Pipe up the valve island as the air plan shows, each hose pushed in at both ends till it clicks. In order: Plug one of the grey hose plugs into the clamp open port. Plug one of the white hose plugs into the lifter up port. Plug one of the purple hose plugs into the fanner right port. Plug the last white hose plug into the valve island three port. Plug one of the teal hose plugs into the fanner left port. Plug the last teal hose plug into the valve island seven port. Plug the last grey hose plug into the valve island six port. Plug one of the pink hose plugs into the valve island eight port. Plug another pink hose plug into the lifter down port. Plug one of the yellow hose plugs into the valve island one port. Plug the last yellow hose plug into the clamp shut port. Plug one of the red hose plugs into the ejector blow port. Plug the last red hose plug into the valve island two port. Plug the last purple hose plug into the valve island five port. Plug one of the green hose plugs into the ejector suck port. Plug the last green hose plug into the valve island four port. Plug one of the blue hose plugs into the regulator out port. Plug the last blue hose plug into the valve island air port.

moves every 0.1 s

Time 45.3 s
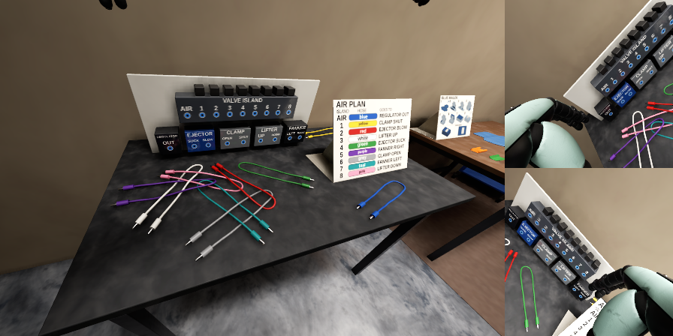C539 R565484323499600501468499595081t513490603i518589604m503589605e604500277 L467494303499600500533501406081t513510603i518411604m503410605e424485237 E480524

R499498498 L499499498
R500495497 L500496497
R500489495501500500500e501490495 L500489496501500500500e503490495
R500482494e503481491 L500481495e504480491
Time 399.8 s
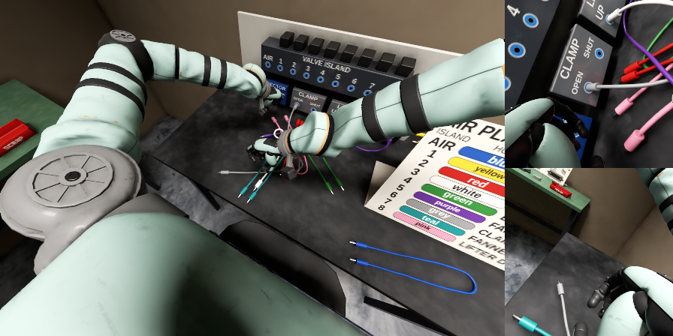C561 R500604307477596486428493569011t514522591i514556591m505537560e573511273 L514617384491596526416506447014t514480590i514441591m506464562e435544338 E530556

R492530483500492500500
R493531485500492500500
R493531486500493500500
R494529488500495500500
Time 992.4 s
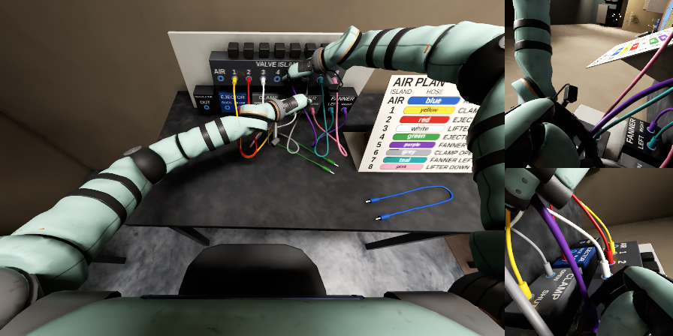C559 R535588392492584554401490501001t515529589i515548592m506538553e585529304 L542590362548561563427568490000t515465591i516461591m505462552e439582300 E500552

hold
hold
hold
R499498498
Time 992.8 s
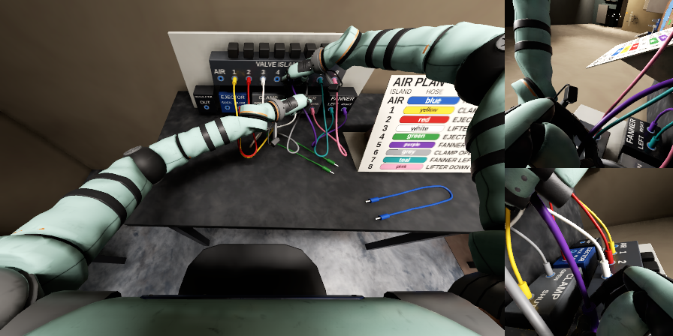C559 R535588392492584554401490501001t516529589i515548592m506538553e585529304 L542590362548561563427568490000t515465591i516461591m505462552e438582300 E500552

hold
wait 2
Rt504512494i503487491
Rt501505498i501495497 Lt502490493i502508492m500500502
Rt500499500i500500501 Lt500504498i499492499m500501503
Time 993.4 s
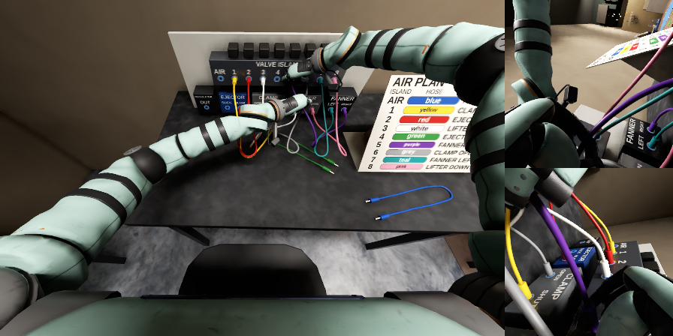C559 R535588393492584554401490501002t516529589i515548592m506538553e585529304 L542590362548561563427568490000t515465590i517461591m505462553e439582300 E500552

Rt500499500i500501500 Lt500513500i498484501m500501508
Rt500499500i500501500 Lt499517501i497479501m500501504
Rt500498500i500502499 Li496477502m500500502
Rt500495500i499505499m500500501 Lt500510502i498484499m500500502
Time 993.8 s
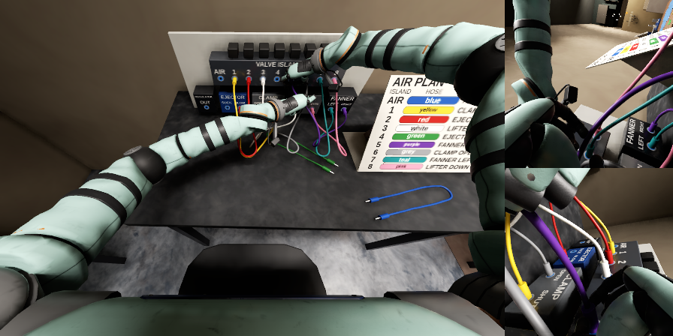C559 R535588393492584554401490501006t515526589i515551593m506538553e585529305 L542590362548561563427568490016t514480591i514439591m505463558e438582300 E500552

Rt499493500i499510499m500499504 Lt500504500i499493499m500500504
Rt499493501i499507499m500498506 Li500501500
Rt499498501m500499506 Li501505501
Rm500500505
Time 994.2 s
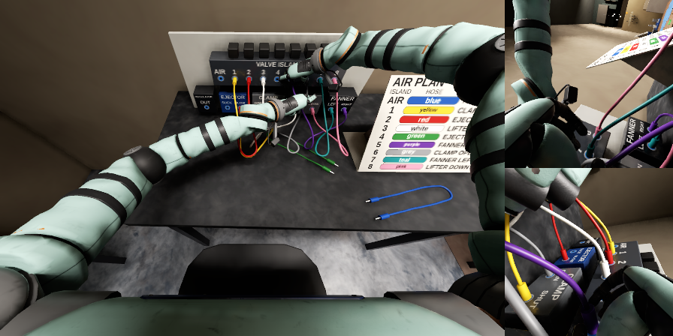C559 R534588393492584554401490501015t515520590i514558591m506537559e585529305 L542589363548561563427568490019t514482591i514438591m505463562e439582300 E500552

Li500502500
Ri500499500m500500502
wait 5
L499497497
hold
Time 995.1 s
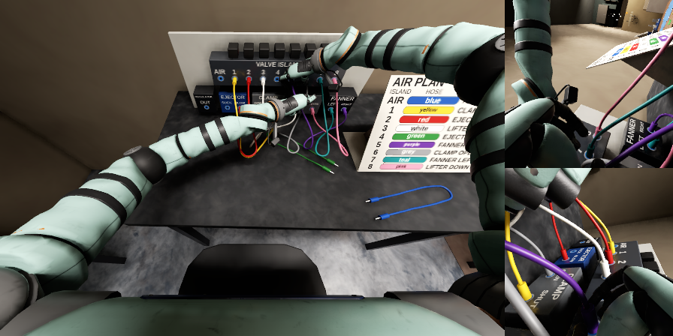C559 R535588393492584554401490501014t514521590i514557591m506537562e585529305 L542589362548561563427568490018t514482590i514439591m505463562e438582300 E500552

hold
R499496495 L498497496
R499493491 L497494494
R500488489 L494491491
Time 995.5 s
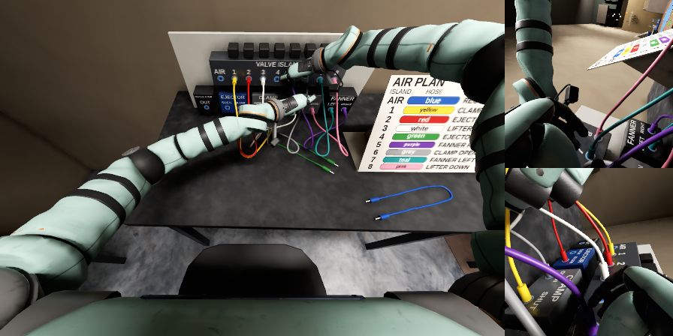C559 R535588391492584554401490502014t514521590i514557591m506537562e586527304 L541589361548561563427568490018t514482590i514439591m505463562e437582300 E500552

R501484489 L492488489
R502478488 L491487488
R506473488 L491487488
R510472489 L492488490
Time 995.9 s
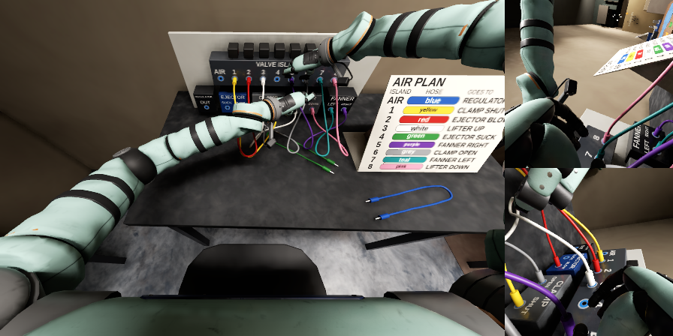C559 R536580387492584554401490502014t514521590i514557591m506537562e590520300 L538584357548561563427568490018t514482590i514439591m505463562e433582299 E500552

R512473490 L494490491
R515476490499501500500 L494493491498498501500
R515480488499502500500 L493496490496496503500
R515484487499504500500 L493497489494494506500
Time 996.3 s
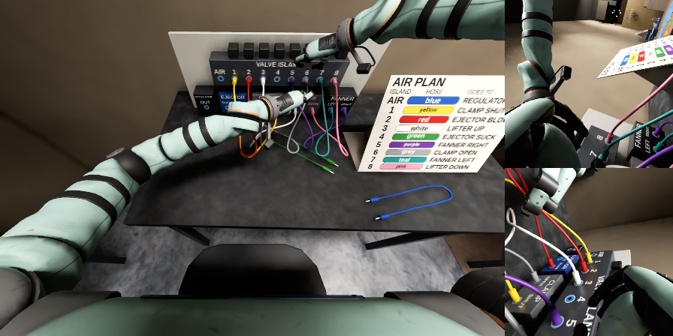C559 R542570383493584554401490503014t514521590i514557591m506537562e595513294 L535581353545563563426566487018t514482590i514439591m505463562e430582299 E500552

R514486486498507500500 L493497489492492508500
R514487486498507500500 L492498489492491509500
R514488486498507499500 L492499488492491509500
R514489485498507499500 L492500488491491509500
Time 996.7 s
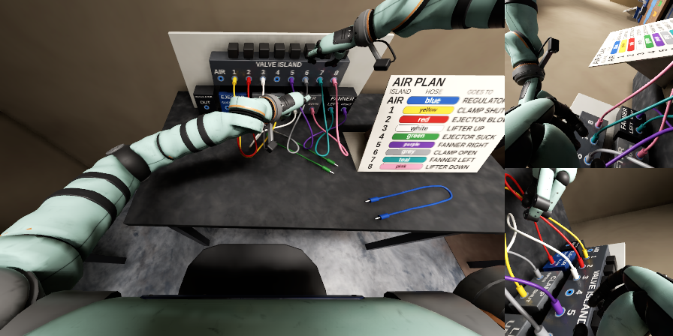C559 R550564377499585552401490514014t514521590i514557591m506537562e600506287 L531581348527576559421553468019t514482590i514439591m505463562e431580301 E500552

R514489484498507500500 L492502488491491509500
R514490483498507500500 L492503487491491509500
R514491483497507499500 L492504487491491509500
R514492482497507499500e507491484 L491506488491491510500
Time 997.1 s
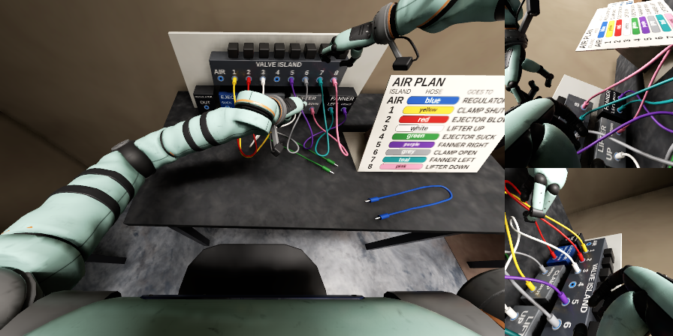C559 R557560370505587549404491525014t514521590i514557591m506537562e603499279 L527584343509586550421537451019t514482590i514439591m505463562e435578302 E500552

R514493481498507499500e510494483 L490507487491491510500
R515494481498507499500e509494483 L490509486491491509500
R514495481498507500500e508494483 L491511486491491509500e509496502
R512496482498506500500e508496485 L491511488492492508500
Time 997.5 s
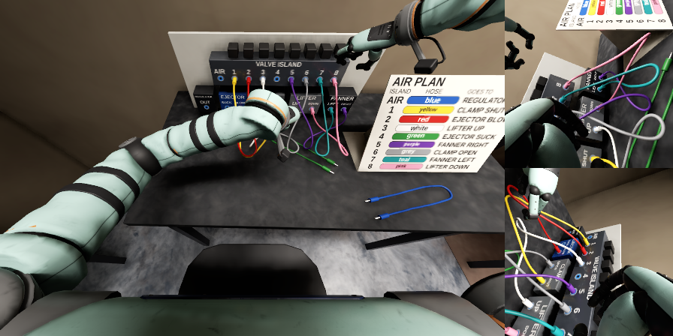C559 R564558361510588546407492536014t514521590i514557591m506537562e608496270 L523589337490592537425518436019t514482590i514439591m505463562e439577303 E500552

R510496484498505499500e507498487 L492510490494494507500
R507497488499504499500e505499490 L493508492495495505500
R505498491499503500500e504500494 L495506494496496504500
Re502500498 L497502497
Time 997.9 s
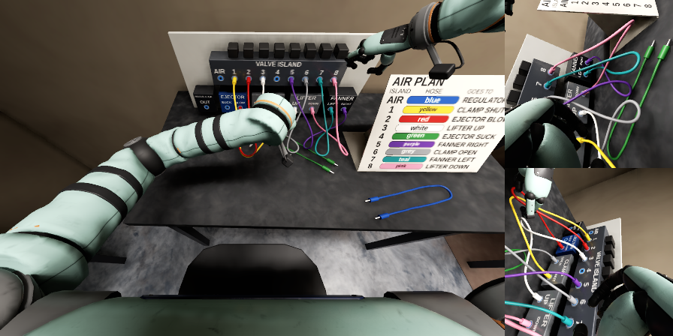C559 R568557357513589544409493541014t514521590i514557591m506537562e611495265 L520593334481594529429508430019t514482590i514439591m505463562e441577303 E500552

hold
R499498499500500499500
hold
L499499499t500498500i500503500
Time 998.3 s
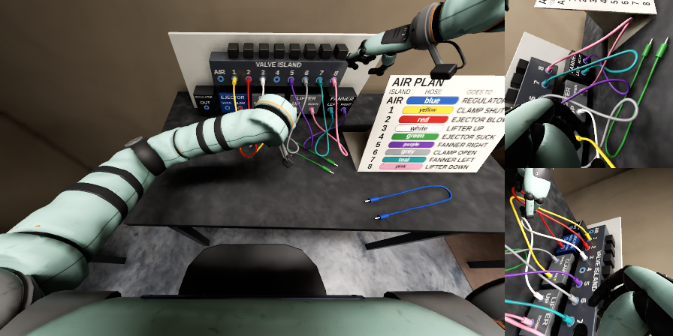C559 R569557356514589544410493542014t514521590i514557591m506537562e611495264 L520594333480594528429506429019t514482590i514439591m505463562e442577303 E500552

L500501504498498498500t500499500i500502500
R499499498 L501504511495497496500t500493498i501507498m500500498
L501508516493496494500t500497500i500502500m500501500
L500511519492495492500t501496499i501505499m500500499
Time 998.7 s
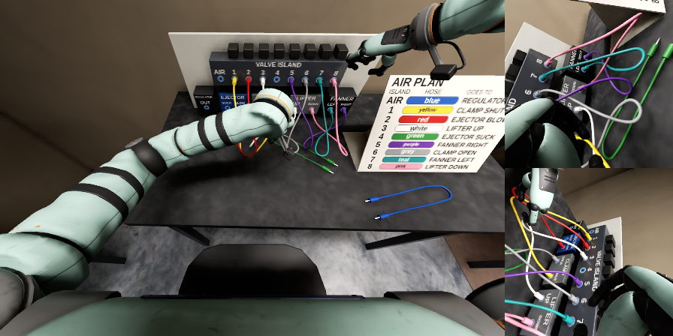C559 R569558356514589544410493542014t514521590i514557591m506537562e611495264 L520596338484596521433505426011t514478590i515444590m505464561e442578303 E500552

L500513518491494492500t500502501i500499501m500500501
L500515516491494492500t500499500i500503500
L500517511492495492500t500501501i499498501
L499519508494496493500
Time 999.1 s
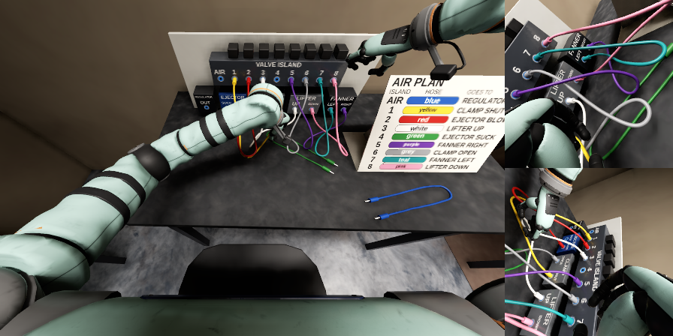C559 R569558356514589544410493542014t514521590i514557591m506537562e611495264 L521604345494600506440501420010t514477590i515445591m505464562e442581301 E500552

L499521505496498495500
L499524503
L499525502500500499500
L499525502500500498500
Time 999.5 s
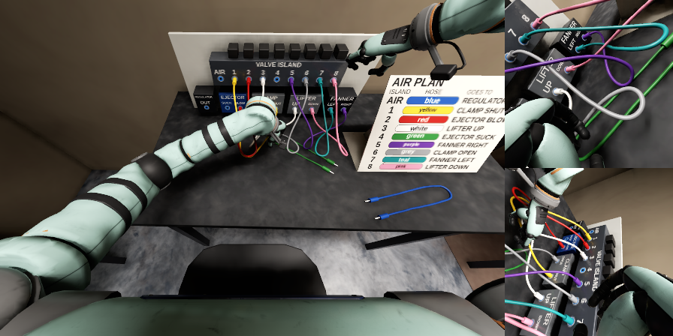C559 R569558356514589544410493542014t514521590i514557591m506537562e611495264 L521615347498600502441500419012t514478591i514443592m505464562e441586298 E500552

L499523501
L498519499500500499500
L498514499
L498510499
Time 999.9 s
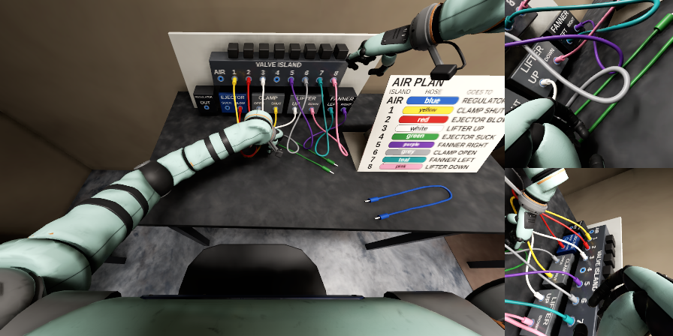C559 R569558356514589544410493542014t514521590i514557591m506537562e611495264 L521624347500600501441501419012t514478591i514443592m505464562e441590296 E500552

L499504499500500500500
hold
hold
hold
L499499500
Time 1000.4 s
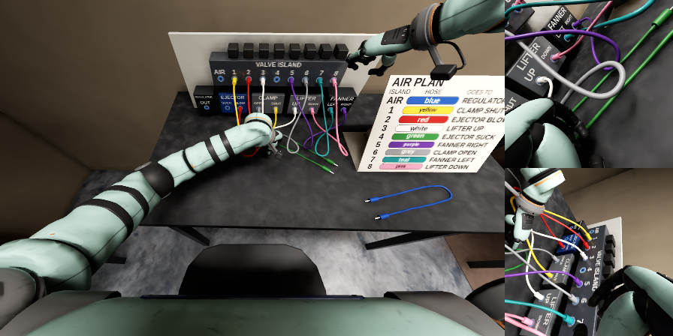C559 R569558356514589544410493542014t514521590i514557591m506537562e611495264 L521626347500600501441501419012t514478591i514443592m505464562e441590295 E500552

L501500502
L502500503
L502499504
L502499504
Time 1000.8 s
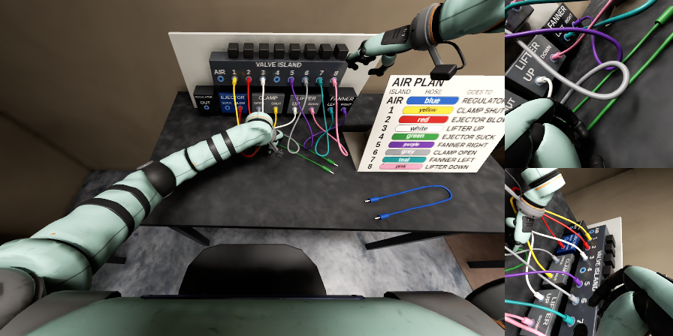C559 R569558356514589544410493542014t514521590i514557591m506537562e611495264 L522626349500600501441501419012t514478591i514443592m505464562e443590296 E500552

L502499503
L502499503
L501500504
L501500504
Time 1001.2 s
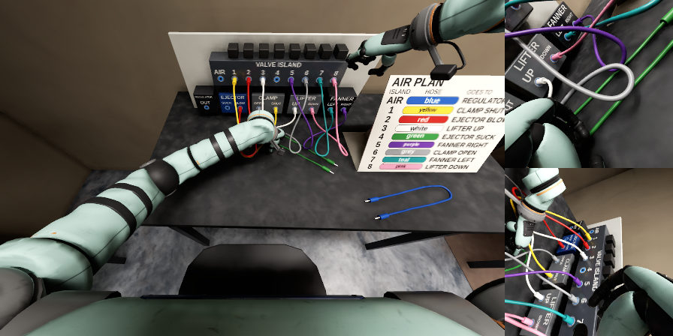C559 R569558356514589544410493542014t514521590i514557591m506537562e611495264 L523627351500600501441501419012t514478591i514443592m505464562e445589296 E500552

L502499503
L503498503
L502498504
L501499504
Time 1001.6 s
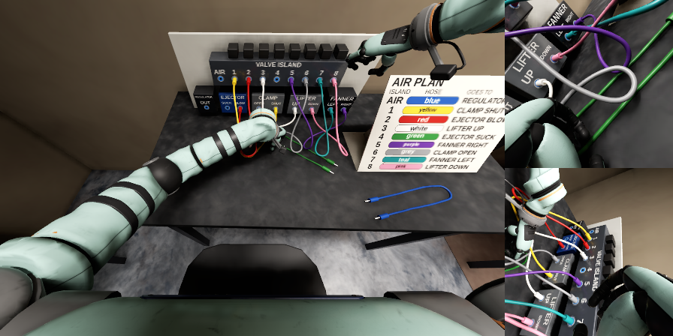C559 R569558356514589544410493542014t514521590i514557591m506537562e611495264 L525627353500600501441501419012t514478591i514443592m505464562e447588297 E500552

L502499503
L502498503
L502498504
L502499504
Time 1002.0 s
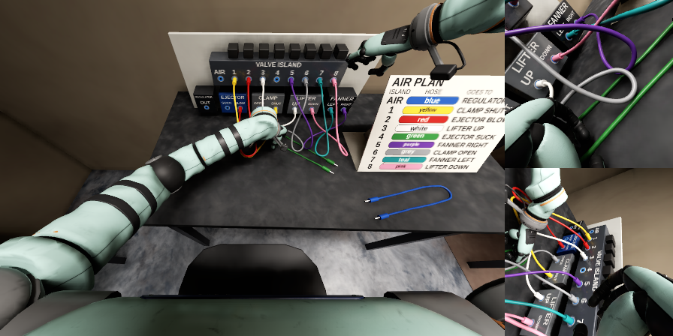C559 R569558356514589544410493542014t514521590i514557591m506537562e611495264 L526627355500600501441501419012t514478591i514443592m505464562e449586298 E500552

L502499503
L501500502
L499502501i500501500
hold
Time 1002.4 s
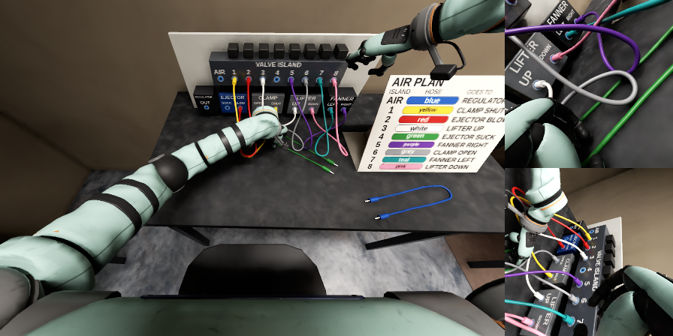C559 R569558356514589544410493542014t514521590i514557591m506537562e611495264 L527628357500600501441501419012t514478591i514443592m505464562e450586298 E500552

L499499499
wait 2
Li500499500
L499499499
L499500499
